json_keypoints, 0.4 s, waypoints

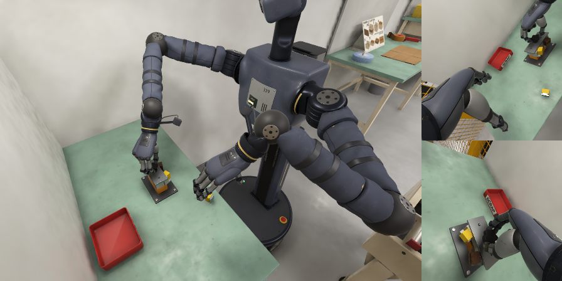R 562 -95 121, 0 0 -100, 79 62 -1, 24, tips 15 29 124, 24 66 125, 6 69 125, -10 43 56, -22 41 51. L 473 201 262, 0 0 -100, -91 42 0, 96, tips 15 12 123, 21 -106 124, 4 -106 125, -13 -107 122, -28 -104 102. Base. Camera 688 466 737, -43 -60 -68, -81 59 -1
{"right": {"points": [562.2, -94.7, 241.5, 544.6, -108.6, 121.6, 578.9, -81.7, 121.4], "thumb": [15.3, 29.0, 124.2], "index": [24.0, 65.7, 125.0], "middle": [5.8, 69.3, 124.7], "ring": [-10.4, 42.5, 56.0], "little": [-21.8, 41.4, 50.7]}, "left": {"points": [472.9, 201.3, 382.0, 420.5, 225.3, 261.8, 525.8, 176.7, 262.2], "thumb": [15.1, 12.0, 123.1], "index": [21.1, -105.7, 124.2], "middle": [4.0, -106.2, 125.3], "ring": [-12.5, -106.9, 121.5], "little": [-28.1, -104.4, 102.2]}, "base": [0.0, 0.0, 0.000]}

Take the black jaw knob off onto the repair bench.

{"right": {"points": [562.1, -94.8, 244.5, 556.8, -108.1, 124.5, 567.8, -81.6, 124.5], "thumb": [16.8, 47.8, 118.2], "index": [22.3, 58.8, 123.1], "middle": [6.3, 61.6, 121.9], "ring": [-10.7, 42.8, 55.8], "little": [-21.1, 40.5, 51.2]}, "left": {"points": [472.6, 202.4, 382.5, 420.2, 226.2, 262.3, 525.5, 177.6, 262.7]}}
